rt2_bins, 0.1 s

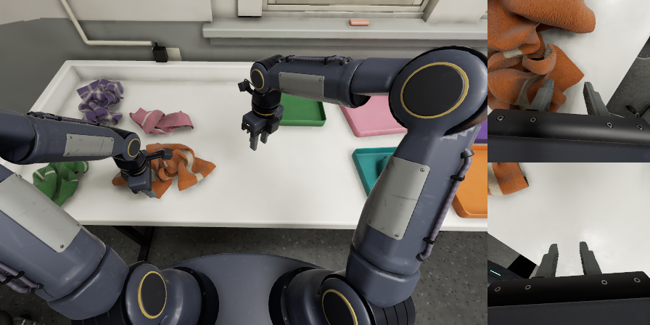R 473 -43 148, -6 6 -100, 68 -73 -8, 33. L 380 288 44, 4 1 -100, -97 -23 -4, 46. Base. Head 0 56. Camera 44 1 681, 56 0 -83, 0 -100 0

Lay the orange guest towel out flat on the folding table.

0 128 128 128 128 128 128 179 127 128 127 128 128 128 149 128 128 128 128 128
